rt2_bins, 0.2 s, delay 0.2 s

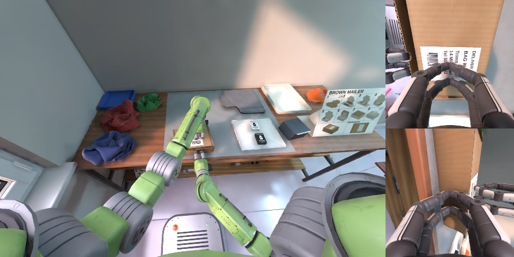R 460 -64 36, 90 3 -44, 44 1 90, 0, tips 18 -6 146, 18 4 146, -18 5 147, -18 -5 147. L 558 -70 83, 2 0 -100, 100 6 2, 0, tips 18 4 146, 18 -6 146, -18 -4 146, -18 6 146. Base. Head -4 52. Camera 106 -6 738, 61 -4 -79, -7 -100 0

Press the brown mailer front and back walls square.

0 128 128 128 128 128 128 255 128 128 128 128 128 128 128 128 128 128 128 128 118 128 128 128 128 128 255 128 128 128 128 128 128 128 128 128 128 128 128 128 128 128 128 128
